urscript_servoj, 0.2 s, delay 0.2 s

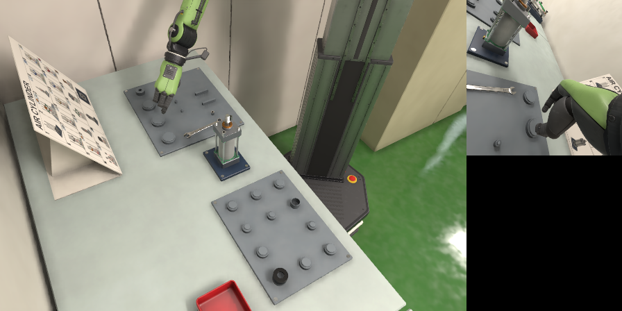R joints -39 58 68 5 49, 242 -615 72, 5 -27 -96, 100 -5 7, 15, tips 15 26 124, 15 68 126, 6 43 74, -10 40 66. Torso joints 945. Base. Camera 1085 -334 881, -64 -5 -77, -11 99 3
servoj([-0.6879, 1.0107, 1.1852, 0.0884, 0.8599])
rq_move(215)
set_thumb([0.015, 0.026, 0.124])
set_index([0.015, 0.068, 0.126])
set_middle([0.006, 0.043, 0.074])
set_ring([-0.010, 0.040, 0.066])
set_torso([0.945])
set_base([0.000, 0.000, 0.0000])

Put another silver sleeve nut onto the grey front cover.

servoj([-0.7686, 1.0228, 0.9843, 0.3882, 0.7734])
rq_move(213)
set_thumb([0.015, 0.025, 0.124])
set_ring([-0.010, 0.040, 0.067])
set_base([0.000, 0.000, 0.0003])
